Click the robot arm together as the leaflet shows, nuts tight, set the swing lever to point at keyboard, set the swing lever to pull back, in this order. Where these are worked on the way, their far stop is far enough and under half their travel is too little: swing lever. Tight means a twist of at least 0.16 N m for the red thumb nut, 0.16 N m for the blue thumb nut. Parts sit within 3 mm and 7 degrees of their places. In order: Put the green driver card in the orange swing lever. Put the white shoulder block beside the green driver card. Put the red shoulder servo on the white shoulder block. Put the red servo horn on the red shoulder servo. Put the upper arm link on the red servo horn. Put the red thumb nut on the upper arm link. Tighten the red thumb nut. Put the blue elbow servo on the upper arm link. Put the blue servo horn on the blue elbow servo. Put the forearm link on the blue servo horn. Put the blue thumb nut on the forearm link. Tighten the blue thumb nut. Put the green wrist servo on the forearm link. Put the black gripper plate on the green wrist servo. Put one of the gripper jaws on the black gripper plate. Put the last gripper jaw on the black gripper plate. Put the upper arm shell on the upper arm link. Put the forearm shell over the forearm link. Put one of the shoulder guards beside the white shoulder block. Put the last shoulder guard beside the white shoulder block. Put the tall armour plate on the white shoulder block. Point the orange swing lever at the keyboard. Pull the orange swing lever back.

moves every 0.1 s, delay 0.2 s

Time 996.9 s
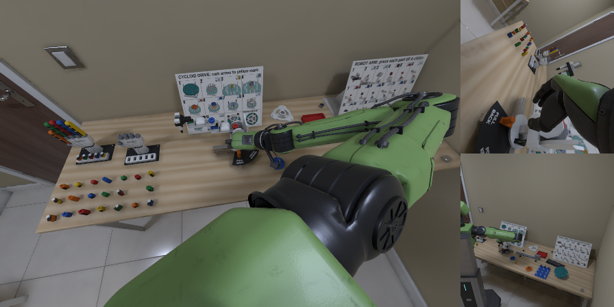C560 R507632337491588547400491499034t515522624i523572626m506571626r490541566e599555314 E465560

R485488483489488491500
R488491479488490489500
R491492477489491487500
R494494477490492486500
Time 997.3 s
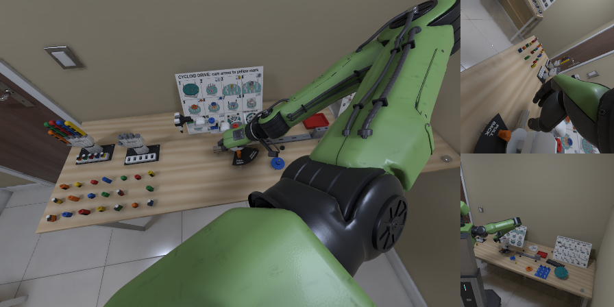C560 R502627329497595532401503484034t515522624i523572626m506571626r490541566e577527331 E465560

R497496477490493485500
R500497477491495483500
R502498482494497486500
R501499491497499493500
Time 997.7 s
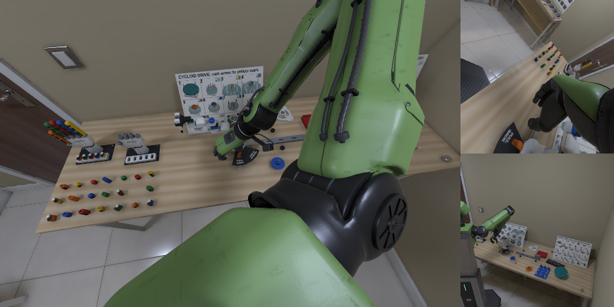C560 R501625319516597519406521473034t515522624i523572626m506571626r490541566e546509335 E465560

hold
hold
hold
R499500500
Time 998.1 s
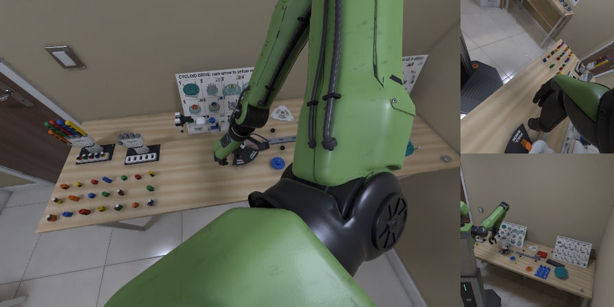C560 R502625317522596517408526471034t515522624i523572626m506571626r490541566e538506335 E465560

hold
hold
hold
hold
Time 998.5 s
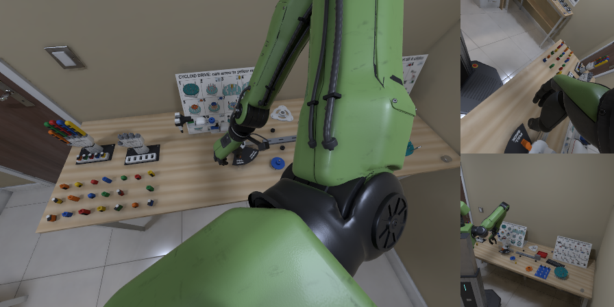C560 R502625317522596517408526471034t515522624i523572626m506571626r490541566e539506335 E465560

hold
hold
hold
hold
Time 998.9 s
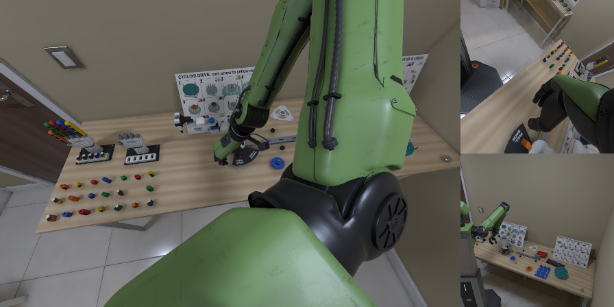C560 R502625317522596517408526471034t515522624i523572626m506571626r490541566e539506335 E465560

hold
hold
hold
hold
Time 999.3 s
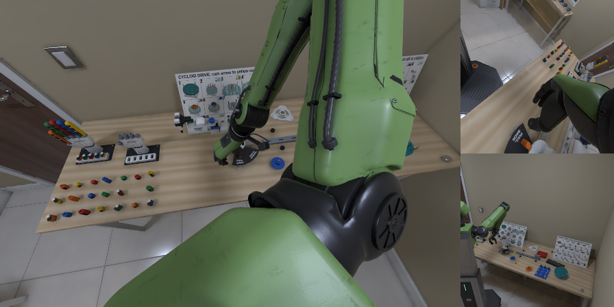C560 R502625317522596517408526471034t515522624i523572626m506571626r490541566e539506335 E465560

hold
hold
hold
hold
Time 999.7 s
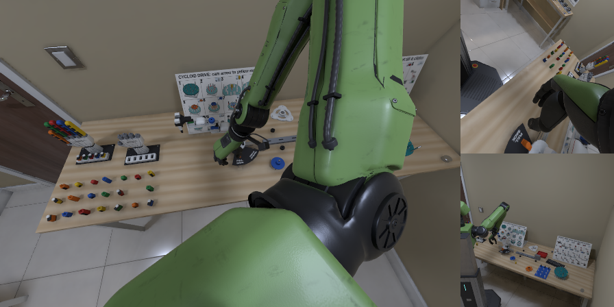C560 R502625317522596517408526471034t515522624i523572626m506571626r490541566e539506335 E465560

done
